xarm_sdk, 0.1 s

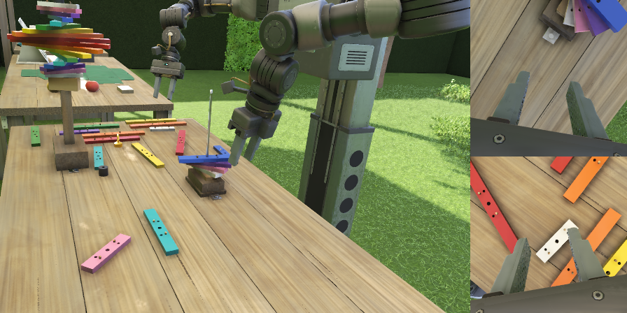R 442 -313 131, 28 34 -90, 76 -65 0, 42. L 438 296 130, 11 -27 -96, -93 -37 0, 42. Base. Camera 817 972 427, -44 -82 -36, -89 44 9
right.set_servo_cartesian([442.0, -312.6, 131.5, -179.7, -26.0, 49.3])
right.set_gripper_position(326)
left.set_servo_cartesian([438.1, 295.6, 130.5, -180.0, -16.9, -68.5])
left.set_gripper_position(326)
base.move(0.0, 0.0, 0.0)

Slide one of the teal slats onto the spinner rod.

right.set_servo_cartesian([504.9, -334.1, 124.0, -179.9, -27.1, 34.9])
left.set_servo_cartesian([499.8, 296.2, 122.1, -179.8, -7.9, -74.3])
